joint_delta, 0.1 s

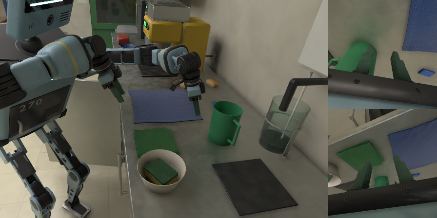R joints 141 3 -84 100 -89 78 -118, 429 132 158, 31 31 -90, -62 78 6, 46. L joints 126 38 -82 70 -104 93 -119, 676 326 96, 27 12 -96, -51 86 -4, 37. Torso joints 366. Camera 944 -434 568, -42 74 -52, 85 53 8

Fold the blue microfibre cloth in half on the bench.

R460493468510418426451495 L497528497462498512501498
